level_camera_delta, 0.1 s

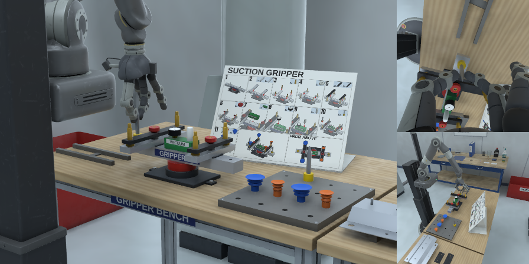R -177 396 1862, 1 100 4, 40 -4 92, 12, tips 0 -22 174, 30 109 169, 0 14 175, -30 109 168. Base. Camera 555, 0 24 97, 100 1 0

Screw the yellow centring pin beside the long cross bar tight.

R517458492499500500516t500496502i500516488m500512503r500514490 B500500500
